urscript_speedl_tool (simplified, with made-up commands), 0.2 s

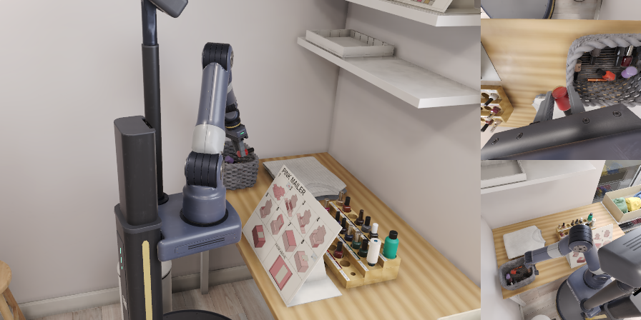R 37 843 1810, 27 96 5, -57 12 81, 29. Base. Camera 1034, 2 44 90, 100 -4 0

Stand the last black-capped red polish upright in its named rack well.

speedl(in_tool([0.046, -0.053, 0.037, 0.05, -0.05, 0.64]), a=5)
rq_move(202)
set_base([0.000, 0.000, 0.00])
